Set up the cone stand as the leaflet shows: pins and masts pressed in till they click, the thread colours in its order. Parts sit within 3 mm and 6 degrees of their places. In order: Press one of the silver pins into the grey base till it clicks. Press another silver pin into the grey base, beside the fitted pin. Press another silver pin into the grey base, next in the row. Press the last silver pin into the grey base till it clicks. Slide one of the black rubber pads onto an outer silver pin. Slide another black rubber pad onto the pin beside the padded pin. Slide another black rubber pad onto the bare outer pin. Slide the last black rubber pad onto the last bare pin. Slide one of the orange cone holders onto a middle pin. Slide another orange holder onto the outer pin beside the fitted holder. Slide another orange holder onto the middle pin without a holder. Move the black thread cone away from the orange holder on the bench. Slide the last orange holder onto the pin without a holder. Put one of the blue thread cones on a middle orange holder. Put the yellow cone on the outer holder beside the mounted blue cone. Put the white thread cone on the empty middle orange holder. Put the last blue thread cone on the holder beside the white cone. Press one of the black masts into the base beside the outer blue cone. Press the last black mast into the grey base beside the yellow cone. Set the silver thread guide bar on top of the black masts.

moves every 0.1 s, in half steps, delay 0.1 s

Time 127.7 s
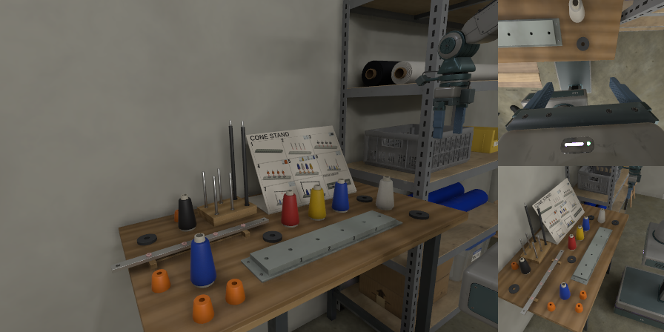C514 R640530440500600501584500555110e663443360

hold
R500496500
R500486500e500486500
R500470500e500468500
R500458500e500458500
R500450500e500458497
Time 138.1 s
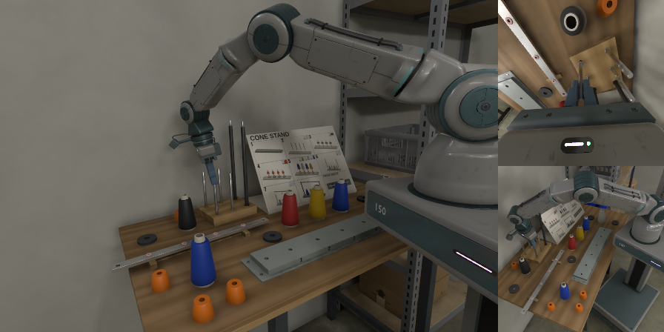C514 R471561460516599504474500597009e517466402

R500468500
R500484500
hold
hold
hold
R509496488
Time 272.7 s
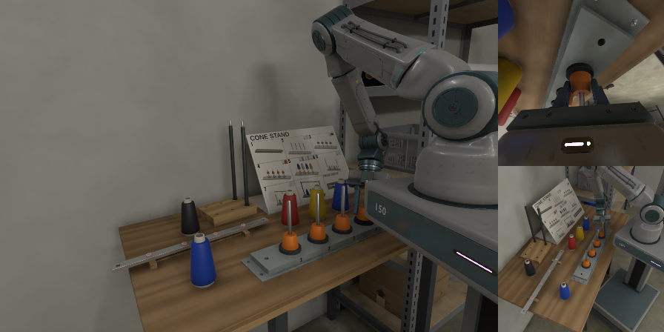C514 R583586437475587457586500450038e559458443

hold
R502500499
R502504499
R500508500500500500524
hold
R500502500
hold
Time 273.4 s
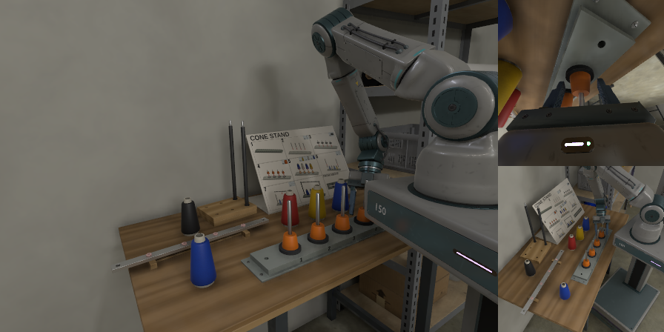C514 R583587437475587457586501450062e560459444

R500498500
R505486506
R508472514
R510452527
R508436541500500500506
R501426562502502499500
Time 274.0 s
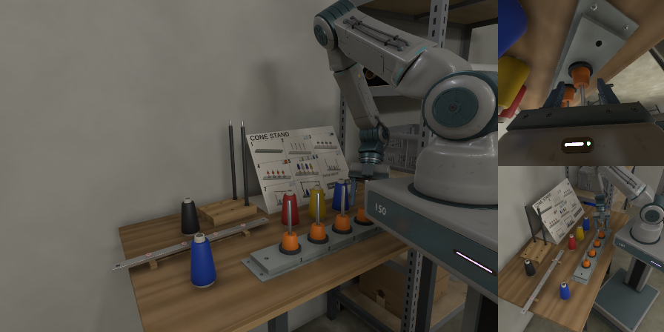C514 R584579442475587457586501450062e560455442

R493428578503502498500
R484440592505502496500e488486481
R480456600506500495500
R478478601508498494500
R484496595511498494500
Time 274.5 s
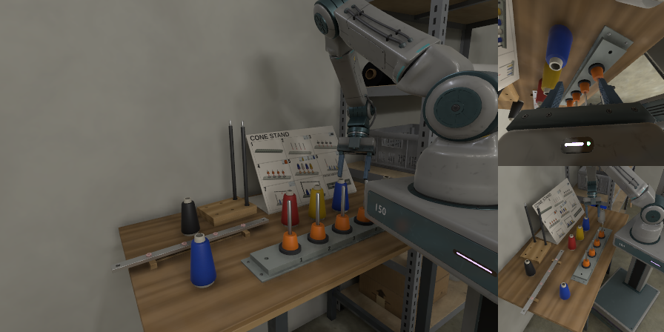C514 R581563465477589462586500449068e559449436

R490508573508500497500
R493510548506500498500
R497506522
hold
hold
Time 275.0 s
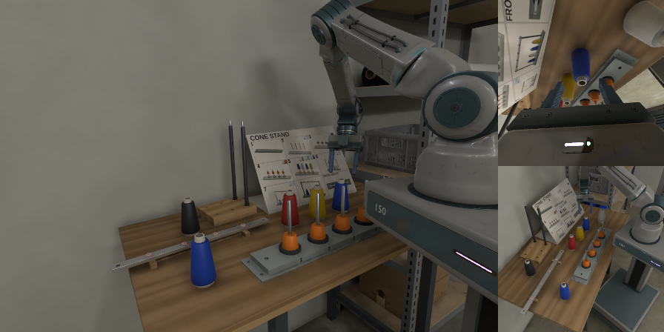C514 R579564479480592466586500450068e558454440

hold
hold
R499508496
R497518492
R495530486
R492538483
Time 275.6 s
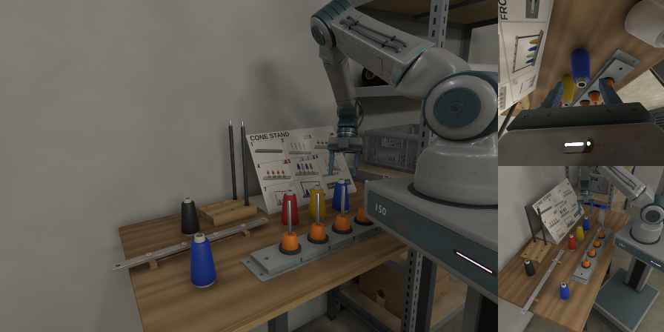C514 R579567478480592466586500450068e558455440

R490544483
R490542483
R492534486
R496522491
R499512496
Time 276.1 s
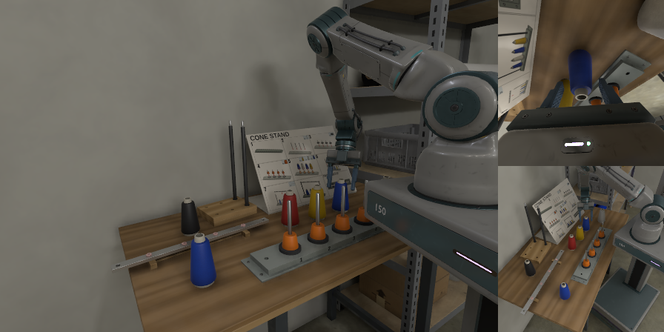C514 R577577473480592466586500450068e556459442

hold
hold
R500498500500500500460
R500498500500500500460
R500500500500500500460
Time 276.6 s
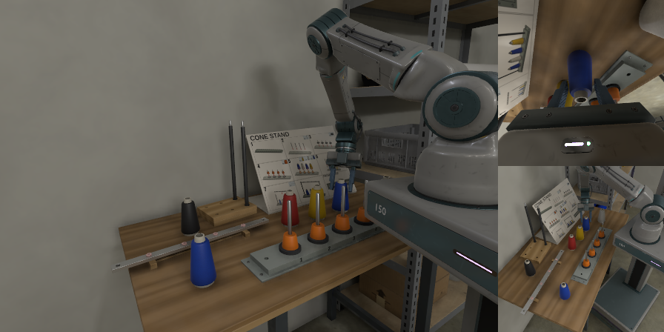C514 R577578473480592466586500450044e556460442

R500500500500500500490
R500498500500500500490
R500486500500500500490e492494493
R499472498
R496462488500498500500
R494456479500496500500
